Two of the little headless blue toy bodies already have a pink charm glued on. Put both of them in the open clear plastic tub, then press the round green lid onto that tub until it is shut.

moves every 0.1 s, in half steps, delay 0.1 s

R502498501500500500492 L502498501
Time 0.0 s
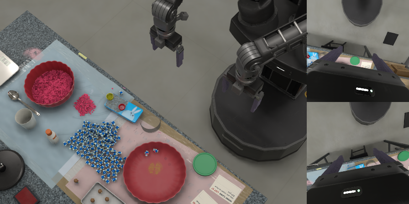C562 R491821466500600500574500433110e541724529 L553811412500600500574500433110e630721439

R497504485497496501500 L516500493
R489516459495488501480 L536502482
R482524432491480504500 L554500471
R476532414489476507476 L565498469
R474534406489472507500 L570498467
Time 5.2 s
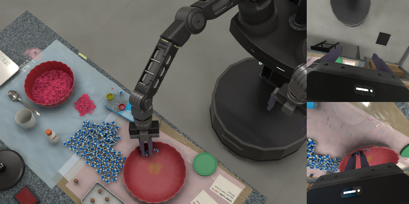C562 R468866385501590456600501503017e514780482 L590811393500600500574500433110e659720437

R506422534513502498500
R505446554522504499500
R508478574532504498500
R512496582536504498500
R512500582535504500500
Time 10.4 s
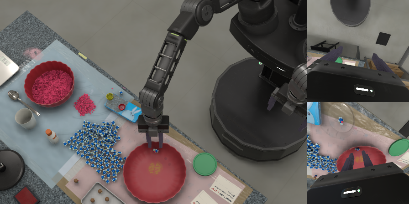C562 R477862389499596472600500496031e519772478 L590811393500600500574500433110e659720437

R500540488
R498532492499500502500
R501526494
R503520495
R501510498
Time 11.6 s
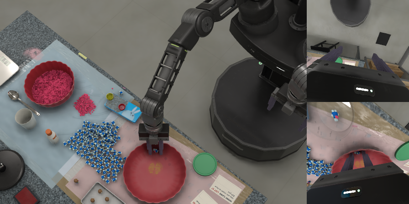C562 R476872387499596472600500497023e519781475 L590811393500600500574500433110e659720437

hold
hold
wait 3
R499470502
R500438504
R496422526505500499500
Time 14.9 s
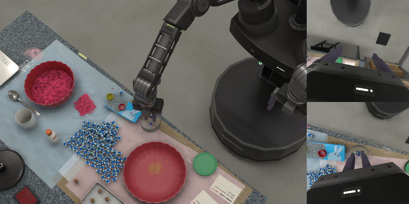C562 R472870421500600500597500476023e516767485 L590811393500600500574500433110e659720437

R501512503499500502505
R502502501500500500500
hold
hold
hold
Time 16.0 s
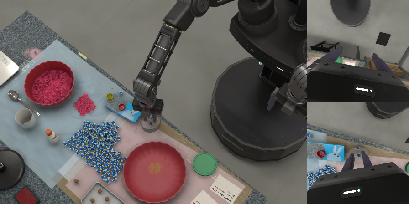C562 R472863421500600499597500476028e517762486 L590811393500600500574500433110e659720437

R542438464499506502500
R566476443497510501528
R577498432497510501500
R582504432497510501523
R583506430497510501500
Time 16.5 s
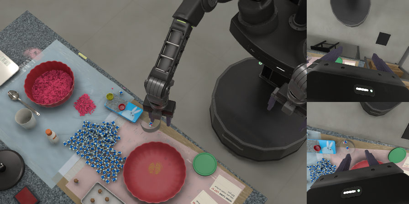C562 R490853405499600497595500468066e525758480 L590811393500600500574500433110e659720437

R581502429496510502519
R578502430495510501500
R578504430495510501520
R578504430495510501500
R574504432496508502515
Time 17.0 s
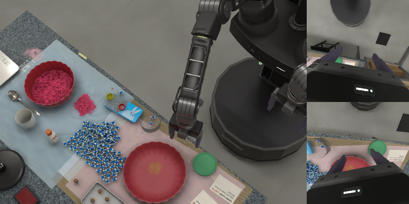C562 R512854385496600494591501459100e537762467 L590811393500600500574500433110e659720437

R567518442497508501500
R555534454496506500500
R531536474496504500500
R512530491
R503518499
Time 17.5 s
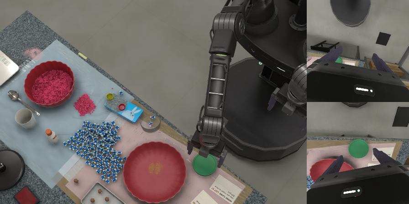C562 R524861375496600492589500454109e544771460 L590811393500600500574500433110e659720437

hold
R499498502
hold
hold
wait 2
R501518503
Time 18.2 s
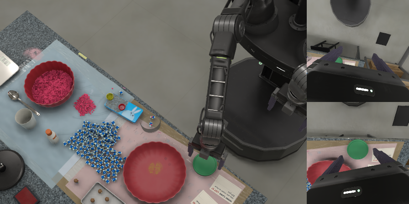C562 R524863374496600491589500455109e544772460 L590811393500600500574500433110e659720437

R501536503
R501540503
R501534503
R501526503
R501520503
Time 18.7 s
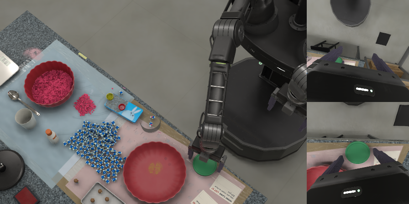C562 R524873375496600492589500455109e544777458 L590811393500600500574500433110e659720437

R501510503
hold
hold
R501498503500500500460
R501498503500500500460
R501498503500500500460
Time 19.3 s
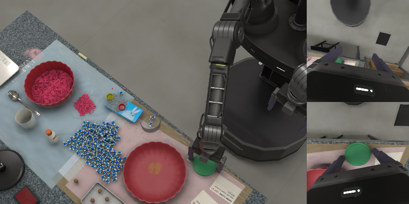C562 R524874375496600492589500455107e544777458 L590811393500600500574500433110e659720437

hold
R499498502500500500460
R499498502500500500460
R501498503499500502490
R501498503499500502490
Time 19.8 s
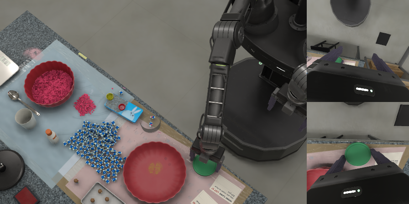C562 R524874375495600492589501455094e544777458 L590811393500600500574500433110e659720437

R501498503500500500490
hold
hold
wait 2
R501470503
R501440503
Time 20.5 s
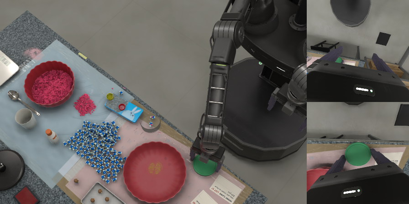C562 R524873375495600492589501455094e544776458 L590811393500600500574500433110e659720437

R493420508
R481416517
R459434534
R440460555
R427482566e451464548
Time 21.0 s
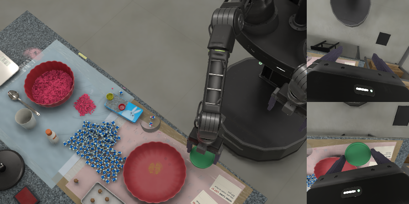C562 R516854382495600491589500455094e540762466 L590811393500600500574500433110e659720437

R422494570
R424498569
R427496569
R426498568
R426500568
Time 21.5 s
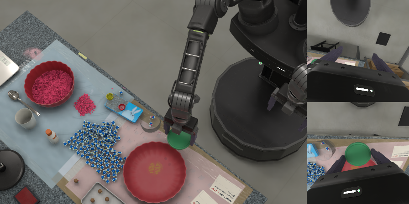C562 R494853400495600491589500455094e528755479 L590811393500600500574500433110e659720437

R427498566
R430498563
R437502560
R444506553
R461514535
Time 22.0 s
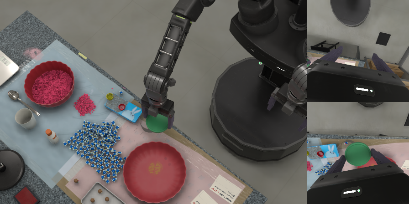C562 R477854415496600491589500455094e520754489 L590811393500600500574500433110e659720437

R478518517
R491510507
R498502503
R501498503
hold
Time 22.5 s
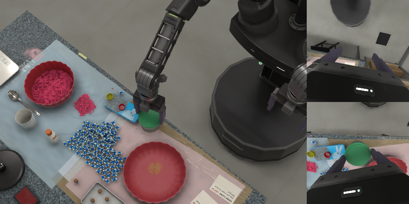C562 R472857419495600492589500455094e519756489 L590811393500600500574500433110e659720437

hold
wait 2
R501508503
R499520502
R499520502
R499516502
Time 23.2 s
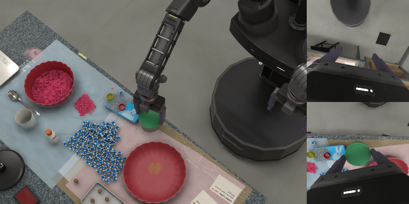C562 R472860419495600492589500455094e518758488 L590811393500600500574500433110e659720437

R501514503
R501514503
R501518503
R501522503
R501522505
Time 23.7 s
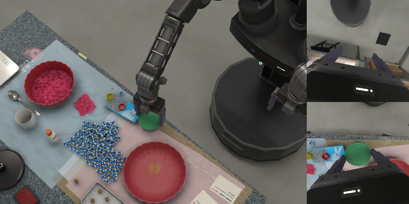C562 R472861419495599491589500455094e518759488 L590811393500600500574500433110e659720437

hold
hold
R501510505
R500502504501500498516
R500500504
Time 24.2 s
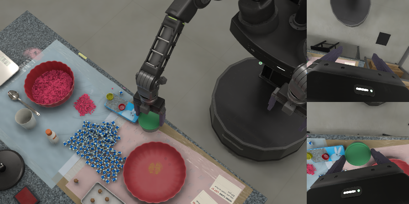C562 R471861419495599491589500455094e518758489 L590811393500600500574500433110e658720437

hold
R502500504502500501500
hold
hold
R499492502
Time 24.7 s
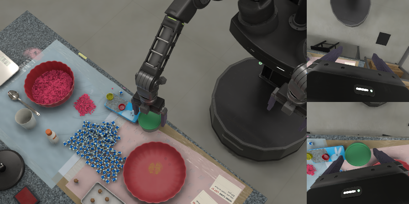C562 R471861419496600492589500454110e518758488 L590811393500600500574500433110e659720437

R499468502
R501438503
R510414511
R518402517
R522412522
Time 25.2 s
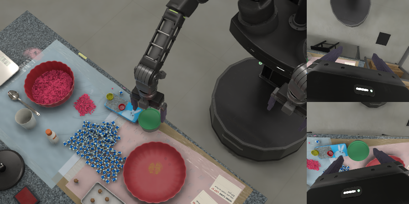C562 R473844421495600491589500454110e521749493 L590811393500600500574500433110e659720437

R520434521
R512466512
R504488505
hold
hold
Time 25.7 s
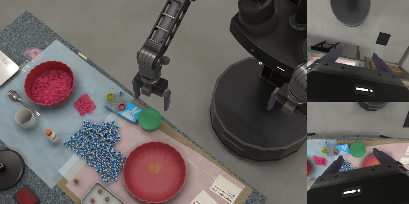C562 R475835424496600492589500454110e524744497 L590811393500600500574500433110e659720437

R502500501
hold
hold
hold
hold
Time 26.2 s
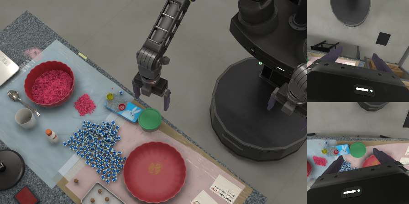C562 R475835424496600492589500454110e524744497 L590811393500600500574500433110e659720437

hold
hold
hold
hold
hold
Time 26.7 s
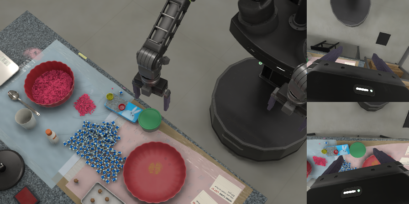C562 R475835424496600492589500454110e524744497 L590811393500600500574500433110e659720437

done
